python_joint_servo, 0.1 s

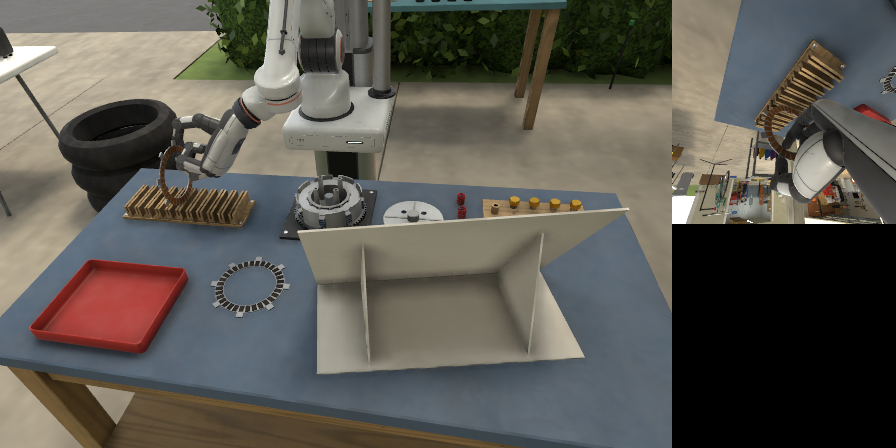R joints -3 13 122 -91 69 -46, 526 -238 159, -1 -100 1, 38 -1 -92, 10, tips 24 43 155, 25 85 157, 9 64 90, -15 61 80, -31 59 72. Torso joints 475. Base. Camera 1304 316 636, -75 -19 -64, -19 98 -7
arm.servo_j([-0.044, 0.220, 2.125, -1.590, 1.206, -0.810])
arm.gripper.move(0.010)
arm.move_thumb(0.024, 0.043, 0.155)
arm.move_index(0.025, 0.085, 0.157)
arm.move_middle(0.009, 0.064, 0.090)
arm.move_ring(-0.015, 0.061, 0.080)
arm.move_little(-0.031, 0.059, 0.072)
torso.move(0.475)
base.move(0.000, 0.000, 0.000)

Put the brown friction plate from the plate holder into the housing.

arm.servo_j([-0.046, 0.193, 2.111, -1.574, 1.224, -0.859])
arm.gripper.move(0.000)
arm.move_thumb(0.025, 0.056, 0.150)
arm.move_index(0.027, 0.072, 0.151)
arm.move_middle(0.009, 0.064, 0.089)
arm.move_little(-0.030, 0.059, 0.072)
